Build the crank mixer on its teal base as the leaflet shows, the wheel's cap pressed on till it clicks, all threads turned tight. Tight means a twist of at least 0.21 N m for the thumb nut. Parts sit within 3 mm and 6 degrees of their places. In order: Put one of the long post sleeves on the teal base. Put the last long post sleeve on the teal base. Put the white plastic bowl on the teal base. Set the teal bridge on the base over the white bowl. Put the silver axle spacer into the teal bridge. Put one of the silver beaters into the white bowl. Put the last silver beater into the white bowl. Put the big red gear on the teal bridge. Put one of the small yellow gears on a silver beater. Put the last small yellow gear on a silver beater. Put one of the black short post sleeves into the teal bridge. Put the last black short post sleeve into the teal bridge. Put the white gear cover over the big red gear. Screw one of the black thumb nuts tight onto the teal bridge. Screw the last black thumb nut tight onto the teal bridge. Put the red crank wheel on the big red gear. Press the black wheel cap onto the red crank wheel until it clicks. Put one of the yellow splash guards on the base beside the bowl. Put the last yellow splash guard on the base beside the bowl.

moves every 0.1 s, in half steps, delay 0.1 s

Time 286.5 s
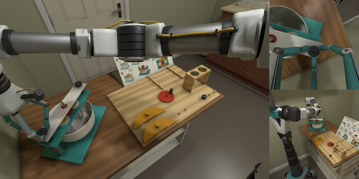C544 R419606313501600500447500415025t500481699i516509699m484509699e500548347

R500498496500600502500t500499500i501501500m499501500
R500498498500546500500t500499500i501502500m498501500
R502498496500474500500t500499500i502501500m497501500
R502498498500414500500t500498500i503502500m497501500
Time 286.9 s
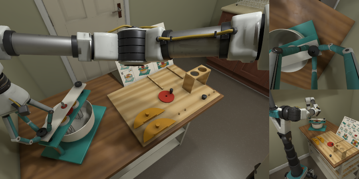C544 R419606313500600500412500452030t500478699i518510699m482511699e500551346

R502498498502374500500t500498499
R502498498502358500500
R500498498500356500500
R502498498500356500500t500500501i501501500m498501500
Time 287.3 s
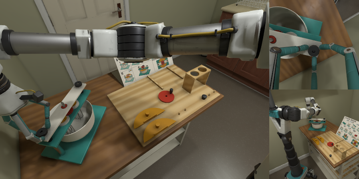C544 R419606313500600500472500404035t500476698i521512699m480512699e500548347

R502498498500356500500t500499501i502501500
R502496498500354500500m498501500
R502498498500354500500t500498501i501501501
R502498496500354500500e498494500
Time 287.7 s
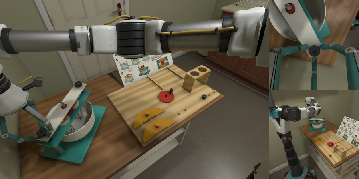C544 R419606313500600500552500415039t500475699i523513699m478513699e500545349

R500498498500354500500
R502498496500354500500
R502498496500354500500
R502498496500356500500
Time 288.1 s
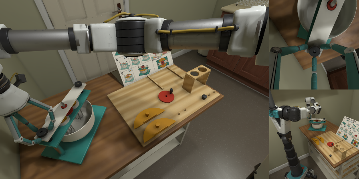C544 R419606313500600500596500471040t500473700i523513700m478513699e500544349

R502498498500356500500
R500496498500356500500
R500496498500354500500
R502498498500354500500
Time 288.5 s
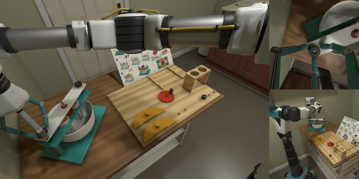C544 R419606313500600500580500560040t500473700i523513700m478513699e500541350

R502498496500354500500
R502498498500354500500
R502498498500354500500
R502498498500356500500
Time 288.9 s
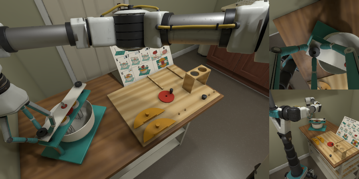C544 R419606313500600500519500598040t500473700i523513700m478513699e500539350

R502498498500356500500e500500500
R502498496498356500500
R502498496500354500500
R502498496500354500500t500503500i497498500m501499501
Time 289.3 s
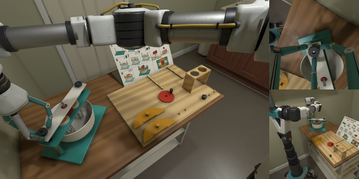C544 R419606313500600500440500580040t500473700i523513700m478513699e500538351

R500496498500354500500t500506500i495497500m503498501
R500498498500362500500
R500498498500402500500t500505500i496498500m505497500
R502498496500446500500t500504499i496497499m505497499
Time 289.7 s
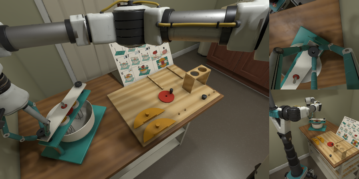C544 R419606313500600500401500511031t500478700i518510700m480511700e500537351

R502498498t500510497i488493496m512493496
Rt500513495i486492494m515492494
Rt500511496i488493495
hold
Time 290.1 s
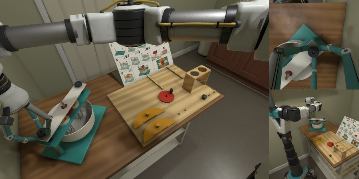C544 R419606313500600500400500497025t500480699i515508699m483510699e500537351

R500496498502524500500t500516495i482490493m519488492
R500496498502570500500t500519494i478489491m522486491
R500496498500612500500i477489490m523485490
R502496498500636500500t500513496i484495494m514489494
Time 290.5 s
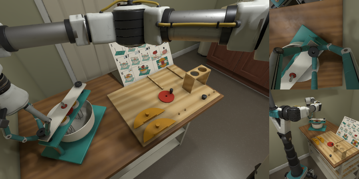C544 R419606313500600500402500518024t500481699i516507699m484510699e500537351

R502496498500642500500i484495495
R502496496500644500500e500512496
R502496496500646500500i483494494m515488494
R502496496500646500500
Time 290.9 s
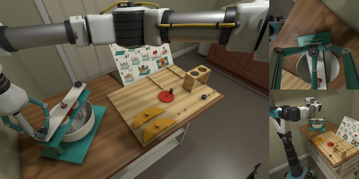C544 R419606313500600500445500584025t500481699i515508699m483511699e500538351

R502496496500646500500
R502496496500646500500
R502496496502646500500i483493494m516487493
R502496496502644500500t500514496i480491493m519485492e502516494
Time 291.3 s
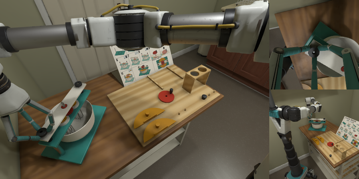C544 R419606313500600500535500594025t500481699i515509699m483511699e500540350

R502496494500644500500t500516495i478490492m521484491
R502496494500646502500t500518494i476489490m523482489
R502496494500646500500t500517495m523482490
R502496494500646500500t500516495i477490491m521483491
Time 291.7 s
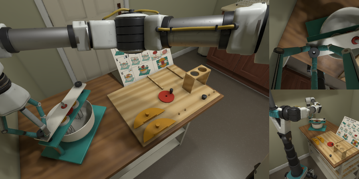C544 R419606314500600500589500546024t500482698i515509699m483511699e500542350

R502496492500646500500t500515495m520484491
R500496492500646500500i478491492m519484491
R500496492502644500500
R500496492500644500500t500514495
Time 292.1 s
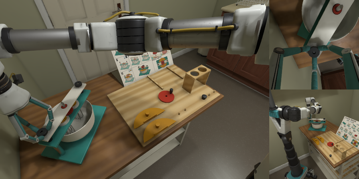C544 R419607314500600500594500465024t500482698i515509699m483511699e500543350

R500496492500644502500
R498496492500646502500m519483491e500518492
R498496492500646502500t500516495i476491491m521483491e498520490
R496496494500646500500t500517495i474490490m522482490
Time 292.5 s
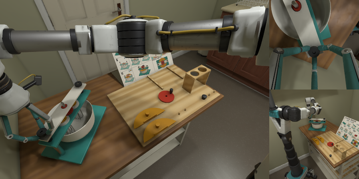C544 R419607313500600500537500407024t500482698i516509699m484511699e500545349

R496496494500646500500
R496496494500646500500t500517494i474491490
R496496496502646500500t500509498i487495496m511491496
R498496496502646502500t500501500i500501500m500501500
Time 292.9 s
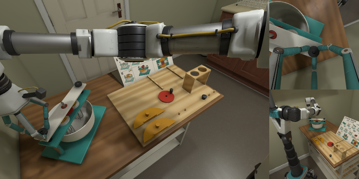C544 R419607313501600500456500410024t500481699i515508699m484510699e500548347

R498498498502620502500t500499500i501501500m499501500
R498498498500576502500t500499499i501502500m498501500
R500498498500510500500t500499499i501502500m498501500
R500498496500440500500t500498500i501502500m497501500
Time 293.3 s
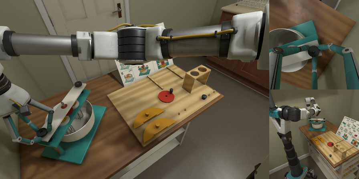C544 R419607313500600500412500453030t500478699i518510699m482511699e500550347

R502496496500390500500t500497500i502502500m497502500
R502496498500364500500t500497500e500490504
R502498498500358500500
R502500498500356500500i502501500m499500500
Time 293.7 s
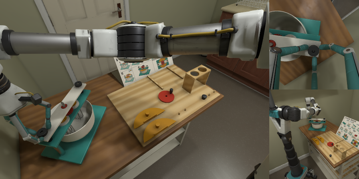C544 R419606313500600500452500412036t500475699i520512699m479513699e500548347

R502500498500354500500i502501500m499500500
R502498498500354500500i502501500
R502496498500354500500t500499501m499500500
R502496498500356500500
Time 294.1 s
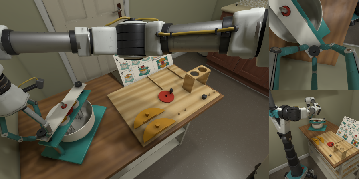C544 R419607313500600500533500406038t500475699i522513699m478514699e500546348

R502498496500356500500
R500498496500354500500
R500498496500354500500
R502498498500354500500
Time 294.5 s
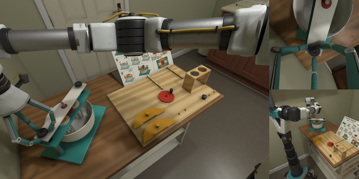C544 R419607313501600500596499471039t500473700i522513699m478513699e500543349

R502498498500354502500
R502498498500354502500e500496504
R502498496500354500500
R502498496500356500500
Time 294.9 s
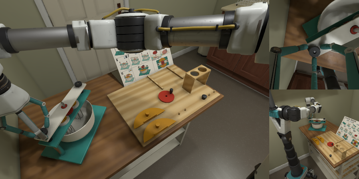C544 R419606313500600500590500543040t500473700i522513699m478513699e500541350

R500498496500356500500
R502496498500356500500
R502498498500354500500
R502498498500354500500
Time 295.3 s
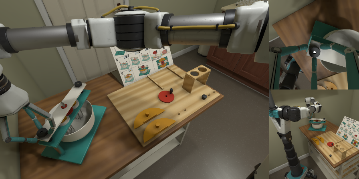C544 R419607313500600500519500598040t500473700i522513699m478513699e500539350

R500498498500354500500
R502498498500354500500
R502496498500356500500
R502498498500356500500e498500498
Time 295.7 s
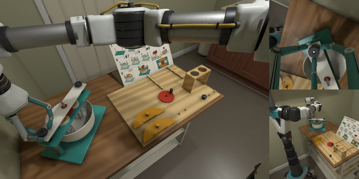C544 R419607313500600500448500586040t500473700i522513699m478513699e500538351

R500498496500354500500t500505500i496498500m503497500
R502498496500354500500
R502498496500380500500t500505500i496498500m504498500
R502496498500424500500t500504500i496498500m504498500
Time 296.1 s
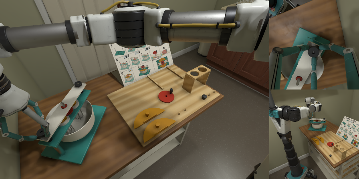C544 R419607313500600500401500512031t500478700i519511699m481511699e500537351

Rt500503499i498499499m502499499
R500498498t500510496i489494496m511494496
Rt500517494i481489492m520489492
Rt500521492i477487490m524486490
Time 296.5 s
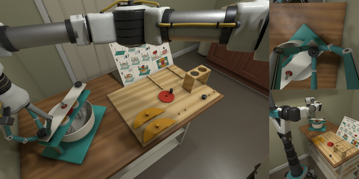C544 R419607313500600500400500497026t500480699i516509698m482510698e500537351

R500496498502508500500t500520493i478488491
R500496498502546500500
R500496498502592500500t500519494m524486491
R500496498500626500500
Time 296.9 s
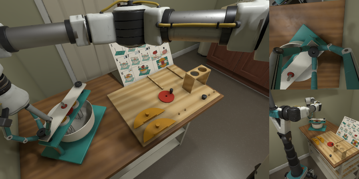C544 R419607313500600500400500509024t500481698i515508698m484510698e500537351

R500496498500642500500
R500496498500644500500t500513496i485494495m514489494
R502496496500646500500i483494495m515488494
R502496496500646502500i484495495m514489494e500514498
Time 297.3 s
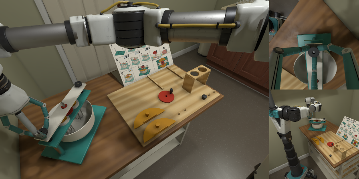C544 R419607313500600500437500577025t500481698i516508698m484510698e500538351

R502498496500646502500
R502498496500646500500t500512497m515488494
R502498496500646500500
R502498496500646500500
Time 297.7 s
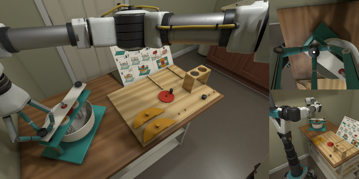C544 R419607313500600500515500599025t500481698i515509698m483511699e500540351

R502498496500646500500t500513496i483492494m517487493
R502498496500644500500t500514496i480490493m520485492
R502498494500644500500t500517494i478489491m522484490
R502498494500646500500i476489491m523483490e498516492
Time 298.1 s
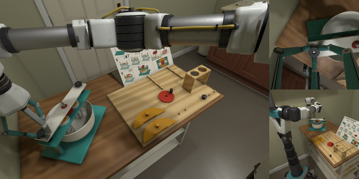C544 R419607314500600500583500555025t500482698i515509698m483511699e500541350

R502498494500646500500
R502498494500646500500
R500496492500646500500
R500496492500646500500
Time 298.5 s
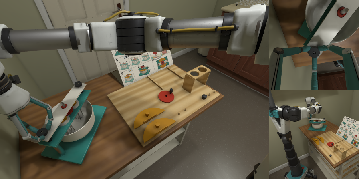C544 R419607314500600500594500465024t500482698i515509698m483511698e500543350

R500498492500644500500
R500498492500644500500
R498498492502644500500e502518490
R498498492502646500500
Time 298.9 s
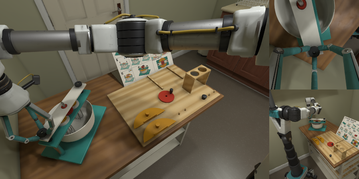C544 R419607314500600500547500412024t500482698i516509698m484511698e500545349

R498498494500646502500i475490490m522482490
R498498494500646502500
R498498496500646502500t500514496i480493493m516487493
R498498496500646500500t500505499i493498498m506496498
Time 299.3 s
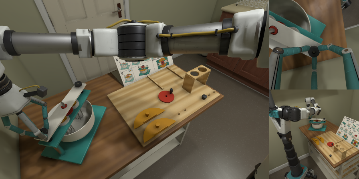C544 R419607313500600500466500406024t500481698i516508698m484510698e500548348

R498498496500638500500t500499500i501500500m500501500
R498498496502600500500i501501500m499501500
R500498496502546500500t500499499i501502500m498501500
R500498496500474500500t500499500i501502500m498501500
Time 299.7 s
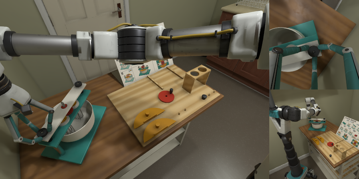C544 R419607313500600500412500453029t500478699i518508698m483511699e500550346

R500498498500416500500t500498500i502502500m497501500
R500496498500378500500t500498500m498501500e500490504
R502496498500364500500
R502498498500360500500
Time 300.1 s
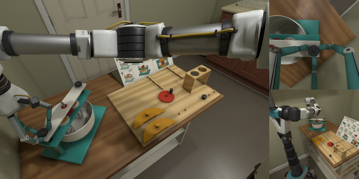C544 R419607313500600500442500418034t500476699i520510699m480513699e500549347

R502498498500358500500t500499500i502502500m498500500
R502498498500358500500t500499501i502502501
R502498498500358500500t500498501i502502501m498501501
R502498498500360500500
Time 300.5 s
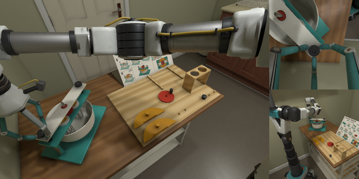C544 R419607313500600500520500402037t500475699i522512699m478513699e500546348

R502498496500360500500
R502498498500358500500
R502498496500358500500
R502498498500358500500
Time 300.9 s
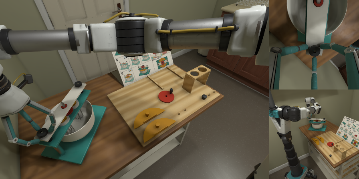C544 R419607313500600500585500447039t500474699i523513699m478514700e500544349

R502498496500360500500e500498500
R500498498500358500500
R502498496500358500500
R500498496500358500500
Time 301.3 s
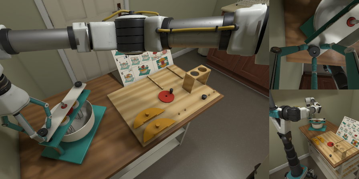C544 R419607313500600500597500525039t500474699i523513699m478514700e500543349

R502496496500360500500
R502498498500360500500
R502498498500358500500
R502498498500358500500
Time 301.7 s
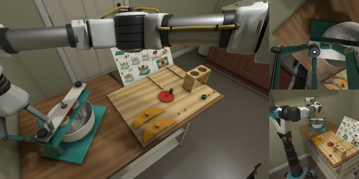C544 R419607313500600500549500587039t500474699i523513699m478514700e500540350

R502496498500358500500
R502496498500360500500
R502498498500360500500
R500498496500358500500
